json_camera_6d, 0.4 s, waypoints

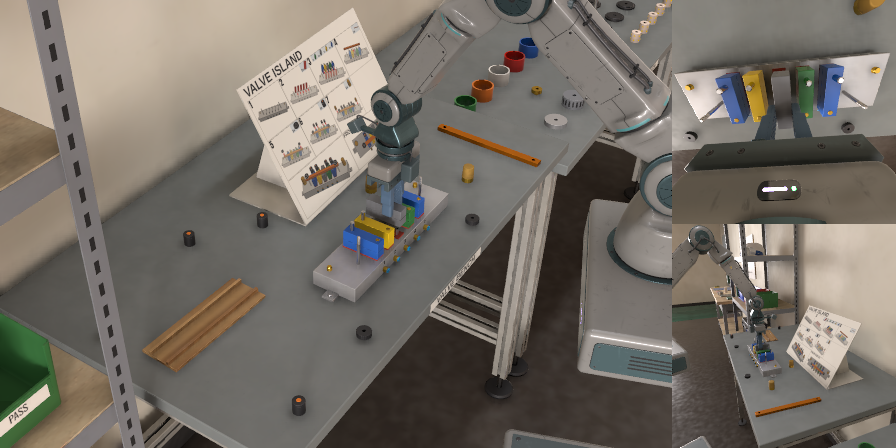R 105 -35 1757, 0 79 62, 56 -52 65, 21. Base. Camera 1148, 0 -79 -62
{"arm": {"position": [0.105, -0.035, 1.757], "rotation": [-0.832, -0.341, 0.438, 0.555, -0.517, 0.652], "gripper": 0.021}, "base": [0.000, 0.000, 0.000]}

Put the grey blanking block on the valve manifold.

{"arm": {"position": [0.104, -0.030, 1.756], "rotation": [-0.832, -0.341, 0.437, 0.555, -0.517, 0.652], "gripper": 0.000}, "base": [-0.001, 0.000, 0.000]}
